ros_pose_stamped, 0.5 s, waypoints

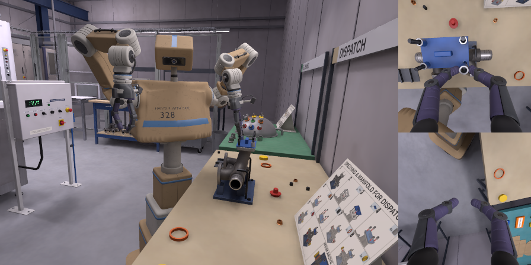R 375 -320 352, 0 0 -100, 86 51 0, 24, tips 0 -20 145, 0 20 146. L 386 168 309, 13 16 -98, 74 -67 -1, 14, tips 0 15 146, 0 -16 147. Base. Camera 1221 -461 523, -87 45 -22, 45 89 4
right_pose: {position: {x: 0.3752, y: -0.3199, z: 0.3524}, orientation: {x: -0.497, y: -0.868, z: -0.001, w: 0.000}}
right_gripper: {position: 0.0237}
right_thumb: {thumb_x: 0.0000, thumb_y: -0.0202, thumb_z: 0.1453}
right_index: {index_x: 0.0000, index_y: 0.0201, index_z: 0.1463}
left_pose: {position: {x: 0.3857, y: 0.1681, z: 0.3087}, orientation: {x: -0.909, y: -0.404, z: -0.093, w: 0.046}}
left_gripper: {position: 0.0144}
left_thumb: {thumb_x: 0.0000, thumb_y: 0.0145, thumb_z: 0.1463}
left_index: {index_x: 0.0000, index_y: -0.0165, index_z: 0.1467}
base: {forward: 0.0000, left: 0.0000, turn_left: 0.000}

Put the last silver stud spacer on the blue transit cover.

right_gripper: {position: 0.0239}
right_thumb: {thumb_x: 0.0000, thumb_y: -0.0202, thumb_z: 0.1454}
right_index: {index_x: 0.0000, index_y: 0.0204, index_z: 0.1463}
left_pose: {position: {x: 0.3857, y: 0.1677, z: 0.2719}, orientation: {x: -0.909, y: -0.404, z: -0.093, w: 0.046}}
left_gripper: {position: 0.0006}
left_thumb: {thumb_x: 0.0000, thumb_y: 0.0091, thumb_z: 0.1439}
left_index: {index_x: 0.0000, index_y: -0.0069, index_z: 0.1431}
base: {forward: 0.0000, left: -0.0001, turn_left: 0.000}
